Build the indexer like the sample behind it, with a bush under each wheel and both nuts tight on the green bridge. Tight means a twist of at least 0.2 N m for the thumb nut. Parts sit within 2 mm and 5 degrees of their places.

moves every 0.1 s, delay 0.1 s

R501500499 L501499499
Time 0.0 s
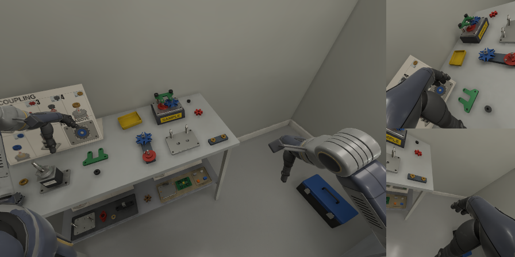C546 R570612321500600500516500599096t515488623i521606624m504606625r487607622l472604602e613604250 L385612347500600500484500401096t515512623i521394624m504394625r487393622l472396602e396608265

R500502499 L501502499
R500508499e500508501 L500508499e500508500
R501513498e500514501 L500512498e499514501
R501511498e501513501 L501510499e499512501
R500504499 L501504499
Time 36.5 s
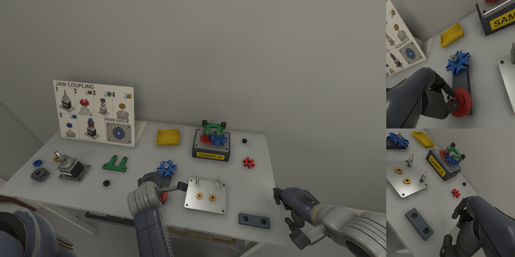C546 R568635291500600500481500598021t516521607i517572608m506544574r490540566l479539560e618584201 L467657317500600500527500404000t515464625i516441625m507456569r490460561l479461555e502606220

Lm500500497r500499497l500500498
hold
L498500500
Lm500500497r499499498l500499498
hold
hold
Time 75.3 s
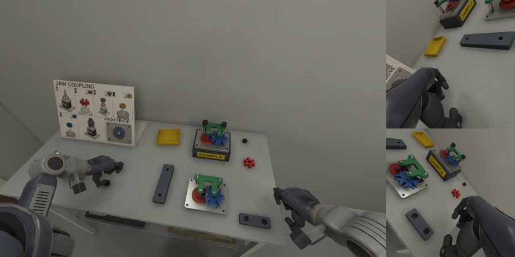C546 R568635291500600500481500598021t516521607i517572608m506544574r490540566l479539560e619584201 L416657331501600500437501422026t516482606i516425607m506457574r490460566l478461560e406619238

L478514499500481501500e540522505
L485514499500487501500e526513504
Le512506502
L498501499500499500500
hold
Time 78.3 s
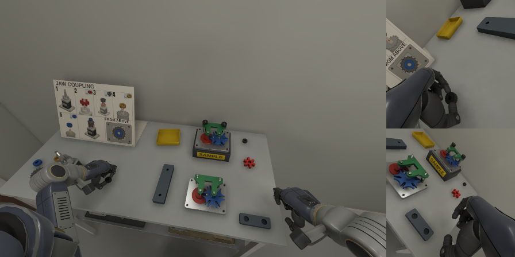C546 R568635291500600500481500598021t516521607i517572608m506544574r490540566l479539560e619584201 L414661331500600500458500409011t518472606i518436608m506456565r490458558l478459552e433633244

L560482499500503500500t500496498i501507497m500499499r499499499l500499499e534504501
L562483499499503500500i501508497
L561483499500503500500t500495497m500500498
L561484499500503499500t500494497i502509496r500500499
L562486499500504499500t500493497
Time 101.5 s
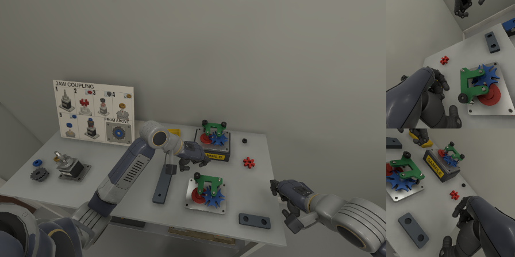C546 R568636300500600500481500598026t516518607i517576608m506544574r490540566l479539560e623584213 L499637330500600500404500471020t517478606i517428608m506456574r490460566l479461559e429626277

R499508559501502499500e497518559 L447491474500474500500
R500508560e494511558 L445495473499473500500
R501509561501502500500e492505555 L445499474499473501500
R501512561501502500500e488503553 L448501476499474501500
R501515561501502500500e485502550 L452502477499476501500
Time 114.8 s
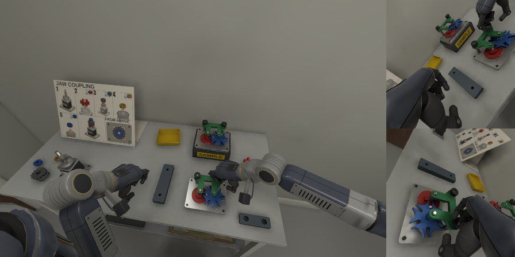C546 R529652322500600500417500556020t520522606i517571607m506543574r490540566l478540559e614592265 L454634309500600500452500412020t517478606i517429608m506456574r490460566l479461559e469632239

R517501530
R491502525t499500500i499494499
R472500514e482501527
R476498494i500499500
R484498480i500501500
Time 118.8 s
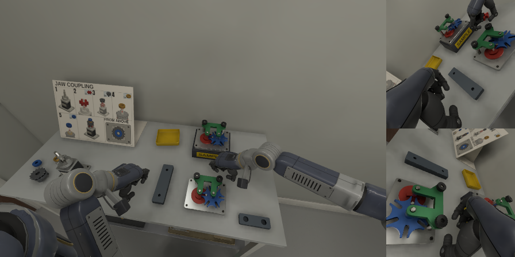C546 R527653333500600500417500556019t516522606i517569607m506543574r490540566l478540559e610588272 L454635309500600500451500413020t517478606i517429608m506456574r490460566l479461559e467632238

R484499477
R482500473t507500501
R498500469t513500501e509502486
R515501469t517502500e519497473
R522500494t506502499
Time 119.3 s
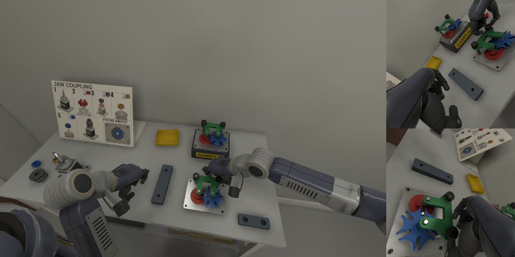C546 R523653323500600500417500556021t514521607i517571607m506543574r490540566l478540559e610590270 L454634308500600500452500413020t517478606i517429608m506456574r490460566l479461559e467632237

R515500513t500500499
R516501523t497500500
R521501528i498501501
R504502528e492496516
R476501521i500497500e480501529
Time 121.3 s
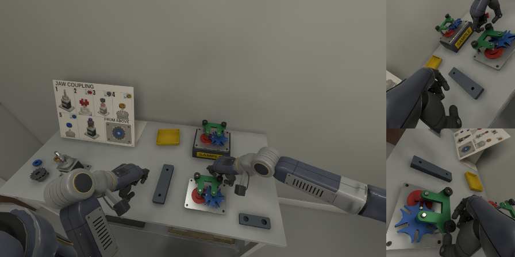C546 R527653327500600500417500556017t517524607i517569608m506543574r490540566l478540559e613587271 L454635309500600500452500413020t517478606i517429608m506456574r490460566l479461559e468632238

Rt500502500i500500499
Rt500504496i501493495m500500499r500500499l501500499 L500500499
Rt501511493i503486491m500500497r500500497l501500497
Rt502517491i504481489
Rm500500497r500500497
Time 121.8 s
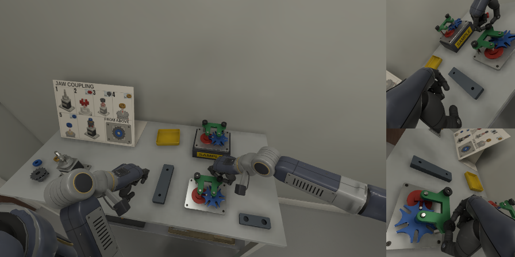C546 R527653327500600500417500556010t517529606i518564607m506543573r490540564l479540558e613587271 L454635309500600500452500413020t517478606i517429608m506456574r490460566l479461559e468632238

Rt502520491i504479489m500500497r500500497l500500498
Rt502520490m500500497l500500498
Ri504479488m500500497r500500497l500500498
Rm500500497r500500497l500501498
hold
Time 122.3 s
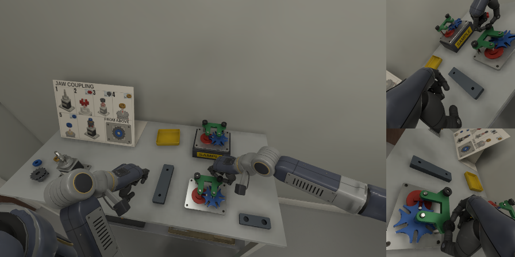C546 R527653327500600500417500556010t518528607i518564608m506543568r490540560l479540555e613587271 L454635309500600500452500413020t517478606i517429608m506456574r490460566l479461559e468632238

R500500498500504500500m500500497r500501498l500501498
R499500497500511500500
R499501497500515500500
R499501497500517500500m500501499r499501499l500501499
R499501497500518500500
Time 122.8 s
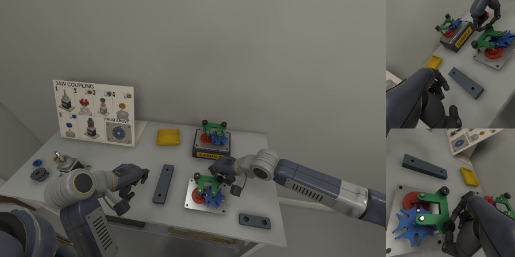C546 R527653327500600500426500567010t515529607i519564608m506543564r491541557l478541552e612590269 L454635309500600500452500413020t517478606i517429608m506456574r490460566l479461559e468632238

R499500497500518500500
R499500497500517500500t506520489m500501499r500502499e492518494
R498501498500517500500
R499500498500514500500
hold
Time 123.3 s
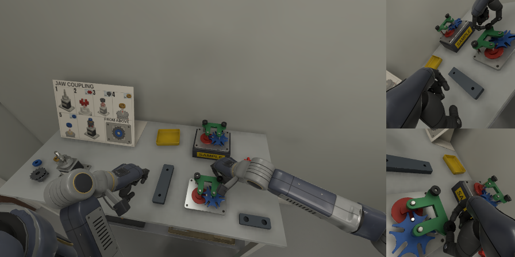C546 R527653327500600500450500587010t514529607i519564608m506545563r490543556l478542551e609600265 L454635309500600500452500413020t517478606i517429608m506456574r490460566l479461559e468632238

R498500498500503500500
R498500498500501500500
Rt508520489
R498500498500504500500
R498500498500511500500
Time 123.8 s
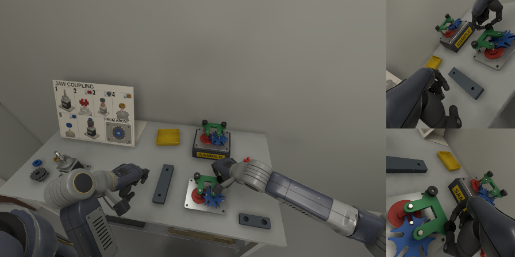C546 R527653327500600500456500590010t513529607i519564608m506545562r490543556l478542551e607602264 L454635309500600500452500413020t517478606i517429608m506456574r490460566l479461559e468632238

R497500498500515500500
R497500498500517500500e487514501
R497500498500513500500
R497500498500507500500t510520489
hold
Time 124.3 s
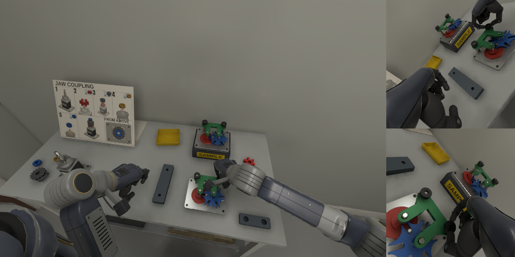C546 R527653327500600500477500597010t512529607i519564608m506545562r490543556l478542551e603607264 L454635309500600500452500413020t517478606i517429608m506456574r490460566l479461559e468632238

hold
R499499499500500500500
hold
hold
Rt511521489
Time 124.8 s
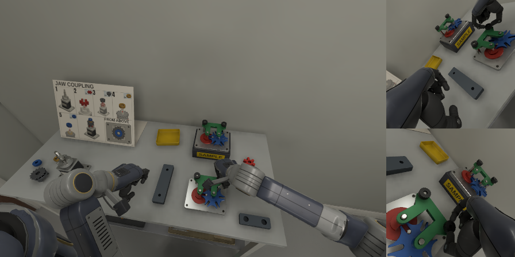C546 R527653327501600500478500598010t513529607i519564608m506545562r490543556l478542551e602607264 L454635309500600500452500413020t517478606i517429608m506456574r490460566l479461559e468632238

R499499499500500500500
hold
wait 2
Ri503480488
Rt506510495i501490495
Rt500499500i501500500
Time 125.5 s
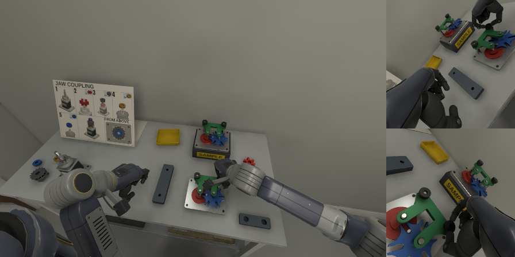C546 R527653327501600500478501597010t514529607i518564608m506545562r490543556l478542551e603607264 L454635309500600500452500413020t517478606i517429608m506456574r490460566l479461559e468632238

Rt499498500i501502500
Rt498497500i500503500
R499500499t499496501i500504500
Rt500494500i499507500m500499503r500498502l500499502
Rt502497499i499505499m500498507r500499504
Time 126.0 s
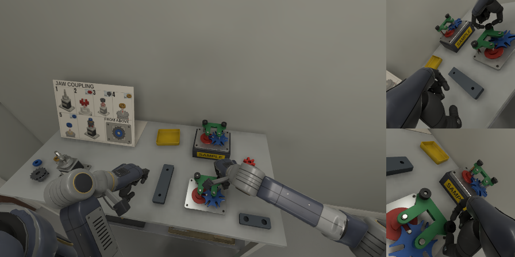C546 R527652327501600500478501598015t513525607i519567608m506545562r490543556l478542551e603607264 L454635309500600500452500413020t517478606i517429608m506456574r490460566l479461559e468632238

Rt503499499m500498508r500497505l501498505
Ri499500500m500499507r500499506l500499504
Ri499500500m500501505r500500504l500500503
R499494499t501500500r500501503l500500502
R497487498500501501500r500500502
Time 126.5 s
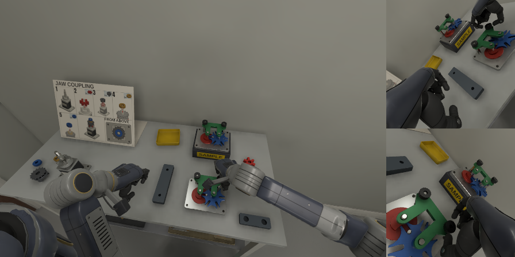C546 R527653327501600500478500598020t516523607i517572608m506543572r490540563l478540557e603607264 L454635309500600500452500413020t517478606i517429608m506456574r490460566l479461559e468632238

R499476495m500500501r500500502l500500501
R503467491l500500501
R511463484r500500501e513487498
R520466473e520487486
R525470465e523489476
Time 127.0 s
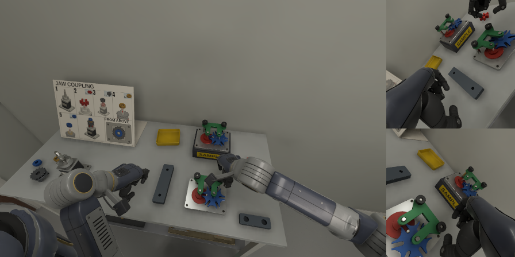C546 R529639323500600500479500598020t517522607i517572608m506544574r490541566l478540558e605604265 L454635309500600500452500413020t517478606i517429608m506456574r490460566l479461559e468632238

R526473463l501499501e522490470
R523477467500500499500e519490471
R518483474e514492476
R510490484e509495485
R503496494e504497495
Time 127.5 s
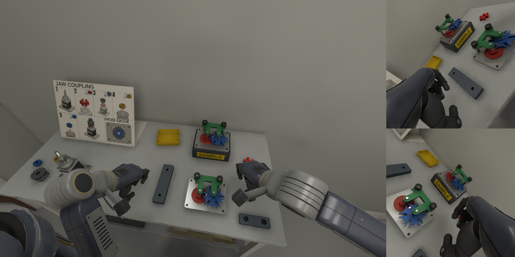C546 R541626307500600501479499598020t517522607i517572608m506544574r490541566l479539559e616599251 L454635309500600500452500412020t517478606i517429608m506456574r490460566l479461559e468632238

R500499498e501499500
hold
hold
hold
hold
R499500500
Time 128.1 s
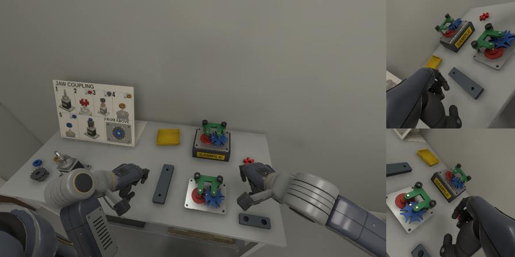C546 R543625305500600500479500598020t517522607i517572608m506544574r490541566l479539559e617598249 L454635309500600500452500413020t517478606i517429608m506456574r490460566l479461559e468632238

hold
hold
hold
hold
hold
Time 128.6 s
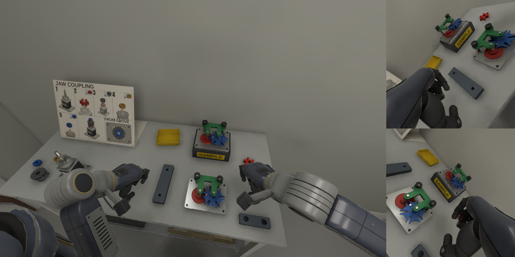C546 R542625305500600500479500598020t517522607i517572608m506544574r490541566l479539559e616598249 L454635309500600500452500413020t517478606i517429608m506456574r490460566l479461559e468632238

hold
hold
hold
hold
hold
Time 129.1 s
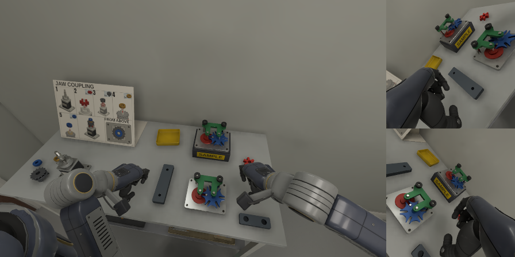C546 R542625305500600500479500598020t517522607i517572608m506544574r490541566l479539559e616598249 L454635309500600500452500413020t517478606i517429608m506456574r490460566l479461559e468632238

done
